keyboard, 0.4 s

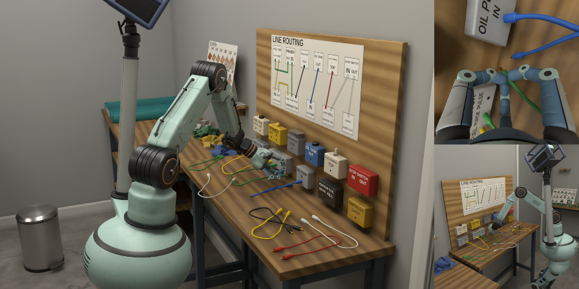R 246 672 1737, 77 63 -4, -63 78 3, 6, tips 0 -8 129, 13 3 132, -12 3 132. Base. Camera 714, -1 29 96, 100 2 0

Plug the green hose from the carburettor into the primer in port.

> a14 r24 w3 q2 x6 thumb 0 -1 1 index 0 1 -1
